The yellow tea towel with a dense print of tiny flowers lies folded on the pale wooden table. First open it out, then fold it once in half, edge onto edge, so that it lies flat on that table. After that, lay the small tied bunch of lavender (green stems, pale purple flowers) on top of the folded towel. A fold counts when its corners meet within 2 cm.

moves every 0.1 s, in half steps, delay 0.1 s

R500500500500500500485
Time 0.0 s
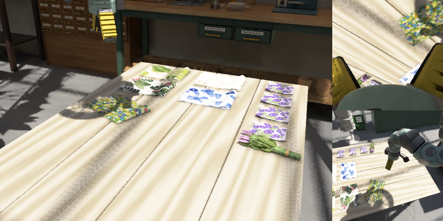C525 R459550474500600500462500592087e417495469

R494500526500496500500e496508502
R483502563500490500470e493512509
R474506589500484500500e491510521
R471506597502484499460e494504528
R469506597503484501463e499500533
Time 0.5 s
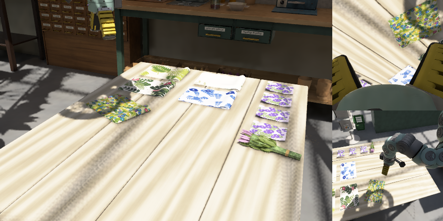C525 R453551492500600499452501588072e416497473

R470504599503484501500
R470504599503484501500
R470502599503484501500
R471502597503484501500
R469502593503486501500
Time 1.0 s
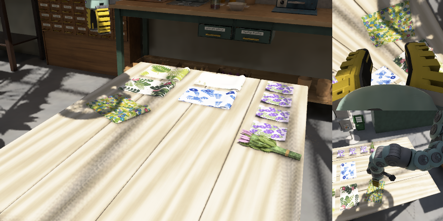C525 R446553516501600499440501580047e419496483

R473500587503486501500
R477500576505488502500
R485500552503492503500
R492500523
R499500507
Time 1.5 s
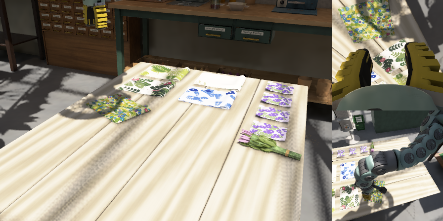C525 R443553529500600499434501576047e428494491

hold
hold
R500502500
R500508500e493516499
R500518500e496526500
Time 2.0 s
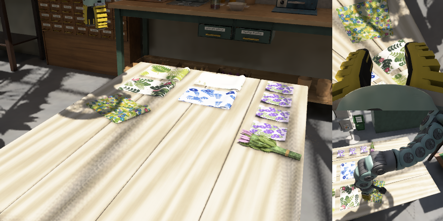C525 R443554529500600500435500576047e428495491

R498530501
R500536500e497536499
Re496526500
Re492508501
R499500503e490496502
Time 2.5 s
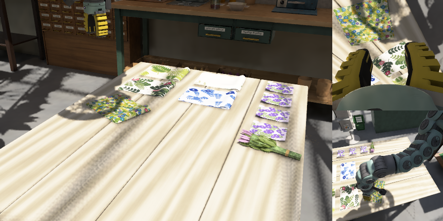C525 R443559530500600500435500576047e428502491

Re490496502
R500500500e490496502
R502500499e491496504
Re491496504
Re493494503
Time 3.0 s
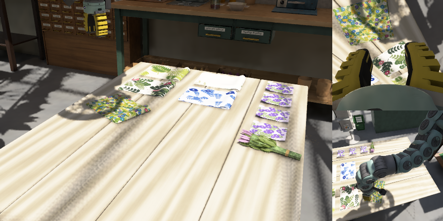C525 R442559530500600500435500576047e428502491

Re493494503
Re493494503
Re493496503
Re493496503
Re493496503
Re493496503
Re493496503
Re493496503
Re493496503
Re493496503
Re493496503
Re493496503
Re493496503
Re493496503
R500500500
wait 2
R500504500
R500512500e500512500
R500524500e498526501
R499536498e497538499
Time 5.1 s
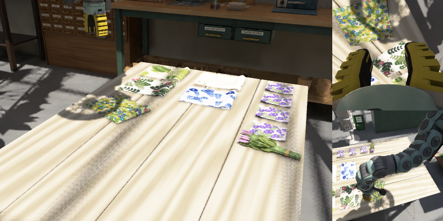C525 R443561530500600500435500576047e428504491

R500546500e500542500
R500548500e503542501
R500548500e500544500
R500540500e498540501
R501542502e501538502
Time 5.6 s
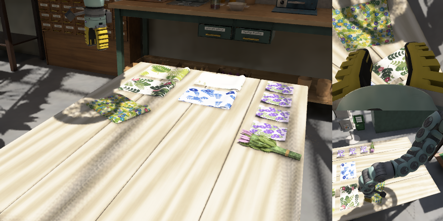C525 R442573530500600500435500576047e429515491

R500544500e500544500
R500548500e500550500
R501546502e500550500
R500546500e500546500
R500544500e498544501
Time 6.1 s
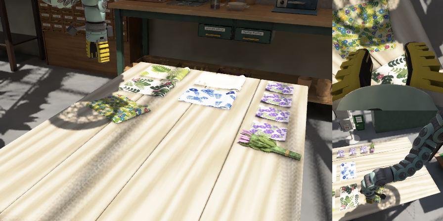C525 R443585530500600500435500576047e429527491

R500544500e500544500
R500544500e500544500
R500544500e500544500
R502544499e498544501
R500544500e498544501
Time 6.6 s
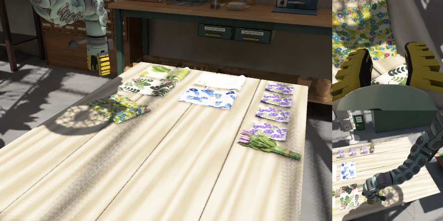C525 R443596530500600500435500576047e429539491

R500540500e498540501
R500534500e496536500
R500522500e494530500
hold
hold
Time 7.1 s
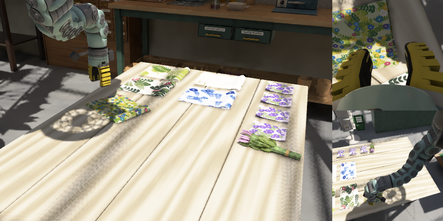C525 R442604530500600500435499576047e428547491

hold
hold
hold
R512530502
R520558502
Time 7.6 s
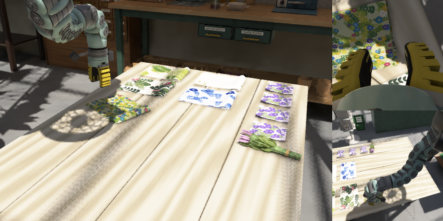C525 R442605530500600500435500576047e429547491

R523562499500500500500
R515546500
R509526501
hold
R501500502
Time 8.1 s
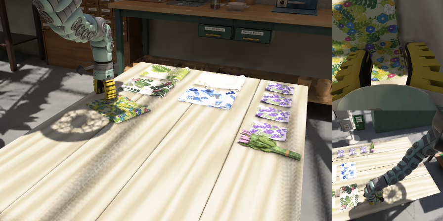C525 R447617530500600500434500576047e437549492

hold
hold
hold
R500502500
R500506500
R499510498
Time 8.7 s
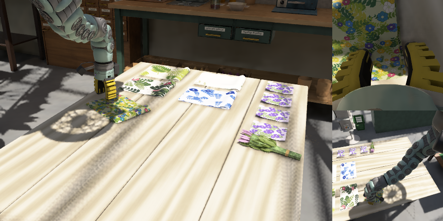C525 R447617530500600500435500576047e437549492

R499512498
R497514499
R500512500
R500512500
R500512500
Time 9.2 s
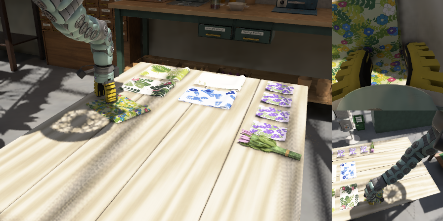C525 R447620530500600500435500576047e439549493

R500512500
R500500500
hold
hold
hold
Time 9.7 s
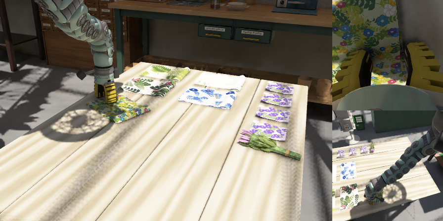C525 R447621530500600500435500576047e439549494

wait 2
R500502500
R500502500500500500460
R503502497500500500460
R506502493502500499460
R509502490
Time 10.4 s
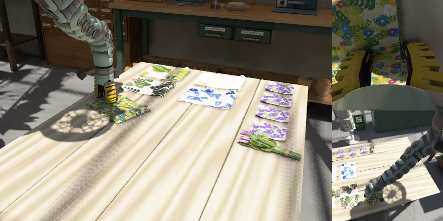C525 R447621529500600500435500576046e439550493

R507504491500500500460
R505502491500500500490
R505502491501500502490
R506504489499500503490
R510502492500500500494
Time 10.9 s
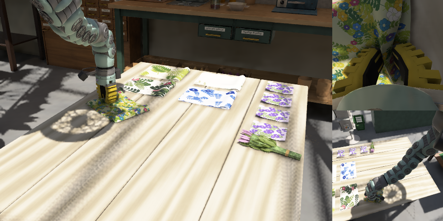C525 R449621527500600501435499576007e439552490

R508500492
R507502491500500500493
R504500494500500500493
hold
R497498499
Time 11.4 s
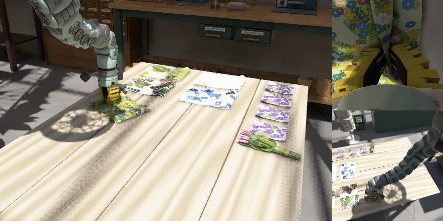C525 R451621526500600501435499576009e438553489

R500496500
hold
hold
hold
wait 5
R506488493
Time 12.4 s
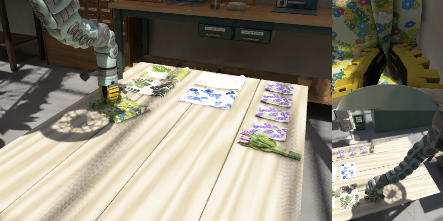C525 R451620526500600501435499576008e438553489

R511476489501500502500
R517464484
R522456480503500501500
R526444474503500503500
R530436468504500505500
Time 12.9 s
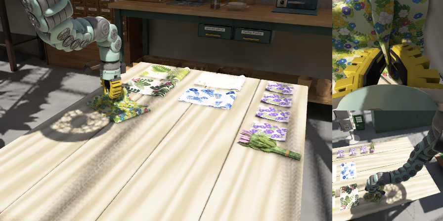C525 R455610521498600503435496576008e434552484

R530432468
R527438471503500503500
R517460484
hold
hold
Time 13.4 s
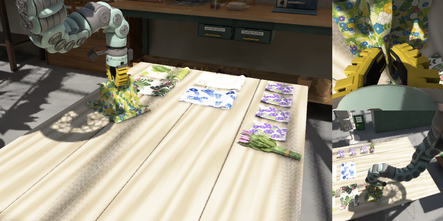C525 R460598515495600506435492575007e434550482

R500500500
R502498499498500501500
hold
hold
hold
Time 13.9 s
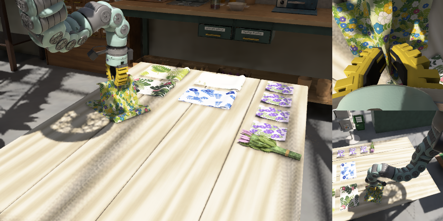C525 R460598515495600505435493575007e434549482

R500500500
hold
R503498497502500499500e496496500
R522486476510500498500e493494488
R546476453519500499500e496492474
R561470434523500499500e505486470
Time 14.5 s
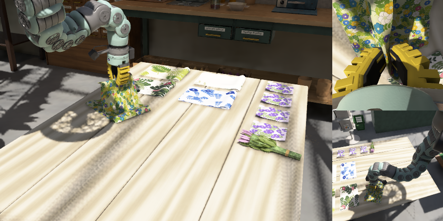C525 R464595510495599512435488575007e433548479

R568468429525500498500e515480474
R568474424524502496500e525478477
R570482423524502495500e535478479
R570494423520502492500e541488474
R570506423520502490500e548506465
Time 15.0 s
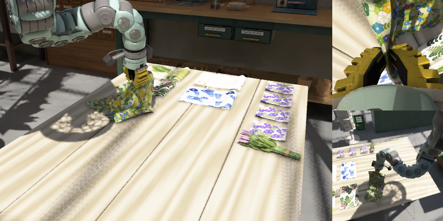C525 R481590491499594534434474571007e440544473

R563516428517502493500e556510464
R558522435513500499500e564506467
R547524450503498512500e575502471
R540524460492496523500e582498473
R533524469488494529500e581498471
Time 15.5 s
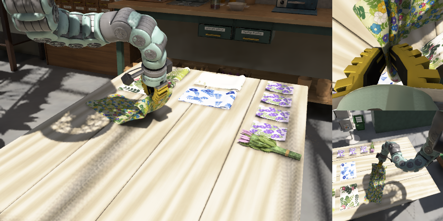C525 R494596476493592539435466568007e457545465

R530526473487492527500
R523534473488494524500
R526546474492496518500
R527556471498500510500
R533558460502502499500
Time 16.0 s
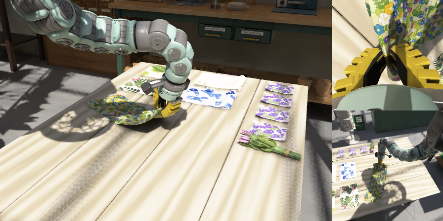C525 R501607469473591531439459568007e475548452

R544552449504504488500
R556536438505506476500
R562520435505508470500
R554512443505508470500
R544508454503506475533
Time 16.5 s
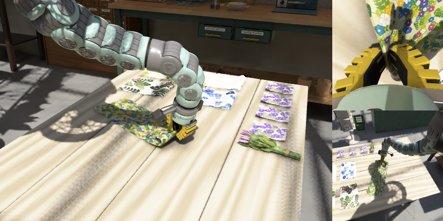C525 R513615454490593535436467569007e479552437

R524502475
R511498491500502494500
R503496501
R502494499
R503492497
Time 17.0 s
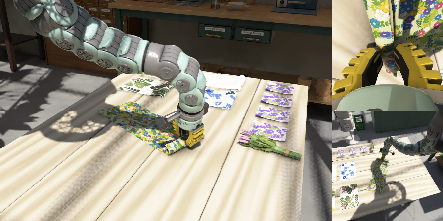C525 R516615450497593536435471570028e479552436

R507490495
R508488492
R511480489
R511466485
R511452485
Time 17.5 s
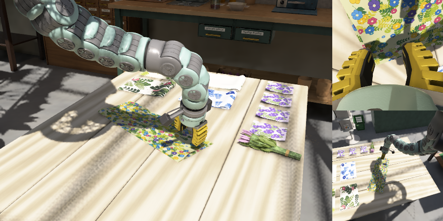C525 R518610448497593536435471570041e480550435

R514438486
R510436492
R507458495
hold
hold
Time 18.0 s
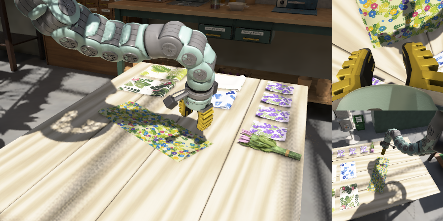C525 R520598446497593536435471570041e482546436

hold
R504500505499516503500
R508502510496530506500
R507504512492538508500
R509506511492538506500
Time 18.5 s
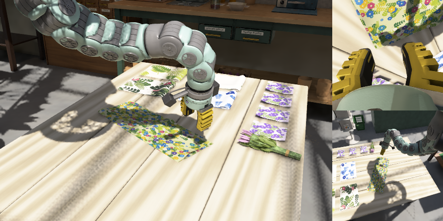C525 R521599447500594534448471581041e481546438

R509506511492540506500
R509506511492540508500
R507504512492538508500
R508504514492538508500
R510504513493538505500
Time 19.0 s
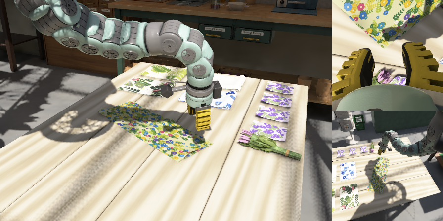C525 R523601450504597526481476595041e480546443

R511504511493538505500
R507504512492538508500
R507506512492538508500
R507506512492538508500
R506506510492538508503
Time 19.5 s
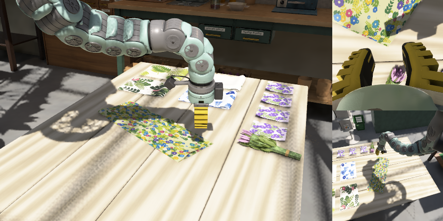C525 R526602453506598517516482597041e481545446

R509504511493538505500
R510504513493538505500
R507504512492538508500
R507504512492540508500
R507504512492540508500
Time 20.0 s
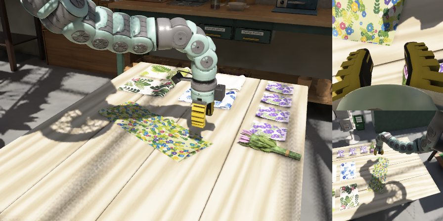C525 R528603456505600508549491587046e485543448

R507506512494538507500
R509506511494538507500
R507506512494536507500
R503502507495524504500
hold
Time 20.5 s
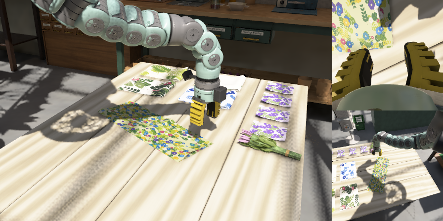C525 R530604459502600501573498568046e491539448

hold
hold
R502500499
R502510499e506504498
R500526500e506518498
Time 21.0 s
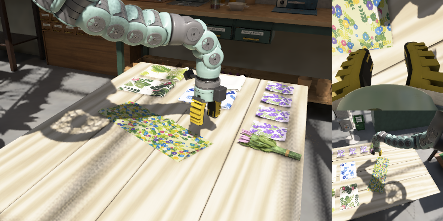C525 R530605459502600501574498568046e491540448

R498544501e507532495
R497550499e505542496
R501546497e502544499
R502534499500500500500e499540503
R500518500e495534504
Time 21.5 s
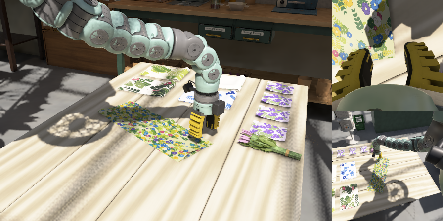C525 R530616459501600501574499568046e492549448

R501504502e495518504
hold
hold
hold
hold
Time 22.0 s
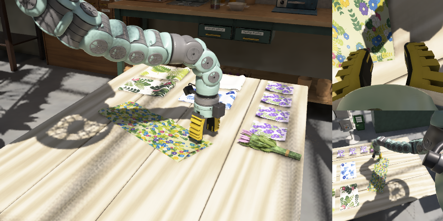C525 R530617459501600501574499568046e491552448

R496504500
R496506500
R493508499
R493508499
R494508500
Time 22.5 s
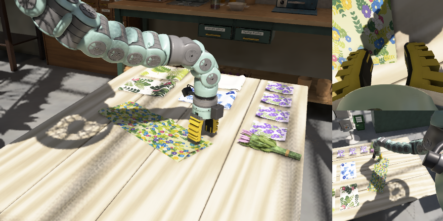C525 R529618459501600501574499568046e490553449

R498510501
R502510499
R502510499
R498512501
R498512501
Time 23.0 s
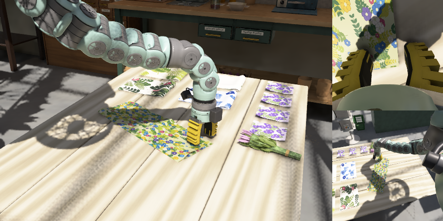C525 R529621459502600501574498568046e491554448

R498512501
R498500501
hold
hold
hold
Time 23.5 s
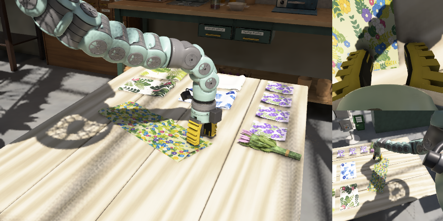C525 R529621459501600500574499568046e491554448

hold
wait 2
R499502498500500500460
R497502497500500500460
R493502494500500500460
R491502493
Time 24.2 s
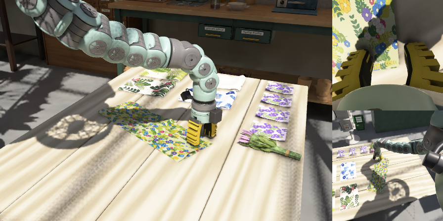C525 R528621459501600501574499568044e490555448

R492502490500500500460
R494502492502500499466
R492502492
R491502493500500500500
R492500492
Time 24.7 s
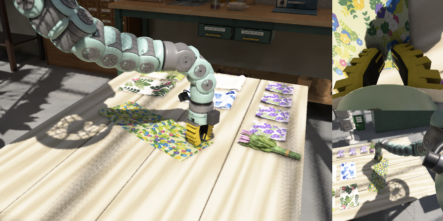C525 R526621457501600501573498568004e486557449

R494500492
R493500494
hold
hold
hold
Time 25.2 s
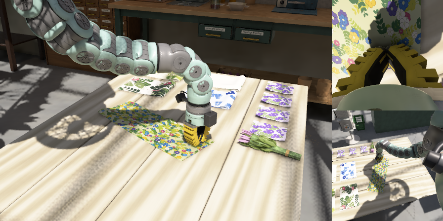C525 R524621455501600501574499568000e484558449

R500500500
hold
R498498501
hold
hold
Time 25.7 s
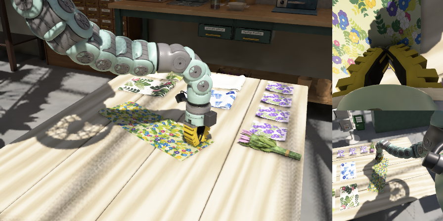C525 R524621455501600501574499568000e483559450

hold
R509488505500500500540
R516476513501500502540
R523480519498500501540
R521492519499500503540
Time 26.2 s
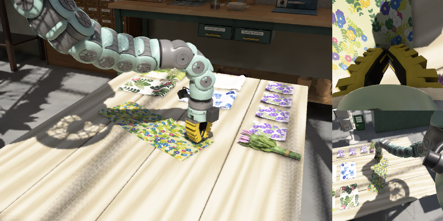C525 R527618457501600501574499568000e487555449

R512500512499500503540
R505498502500500500540
hold
hold
hold
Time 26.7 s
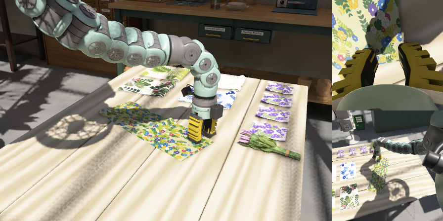C525 R529617459500600500574500568045e490553449

hold
hold
hold
R502502504
R502504506
R505504507
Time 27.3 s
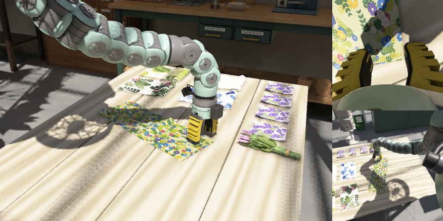C525 R529618459500600500574499568046e491552449

R504504505
R503506503
R500508500
R498512501
R498512501
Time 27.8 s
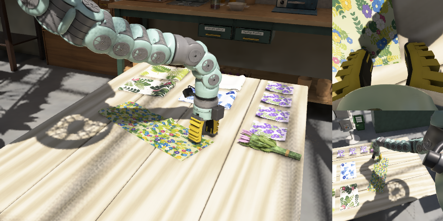C525 R530619460501600500574499568046e493551448

R500512500
R502512499
R499512498
R497500499
hold
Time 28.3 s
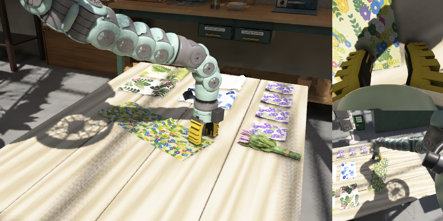C525 R530621460500600500574500568047e494551448

hold
hold
hold
hold
hold
